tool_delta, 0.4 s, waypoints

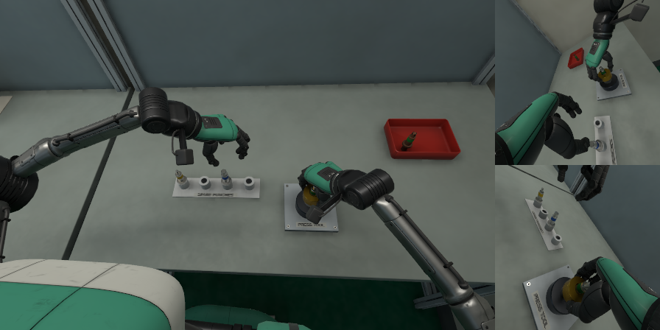R 120 640 312, 2 100 2, -50 -1 86, 41, tips 15 20 124, 20 76 126, 3 76 125, -13 69 122, -28 71 109. L -86 537 368, 0 100 0, -92 0 -40, 47, tips 15 -16 124, 24 -77 125, 6 -78 125, -10 -40 66, -22 -39 59. Camera 725, -6 84 54, 100 7 0

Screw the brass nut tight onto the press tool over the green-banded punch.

R499501499502499570485t504541484i500473493m502483495l500500500 L500500500500500500501t500500500i500500500m500500500r500500499l500500500
